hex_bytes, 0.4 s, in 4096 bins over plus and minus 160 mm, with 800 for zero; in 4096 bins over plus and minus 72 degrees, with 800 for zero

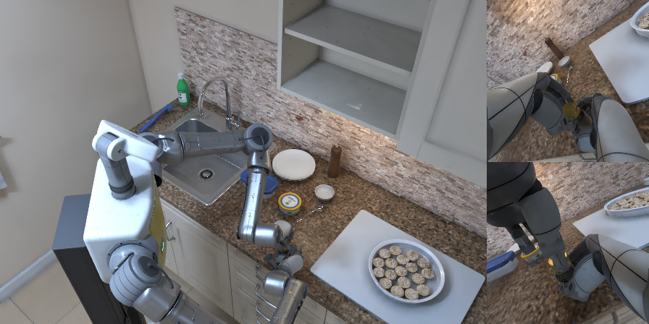R 111 1477 1031, -27 54 80, 95 0 32, 35, tips 14 20 134, 24 70 135, 6 73 135, -12 69 131. L 108 1428 1025, 1 100 7, -45 7 -89, 28, tips 15 -29 133, 26 -73 135, 7 -73 135, -11 -46 61. Camera 1527, -2 70 72, 100 3 0

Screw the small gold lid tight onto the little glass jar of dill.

800800800800800800CDF7F38008008008008008008008008008008007F980982C800800800DF880180880280080E7FF805802800800800800
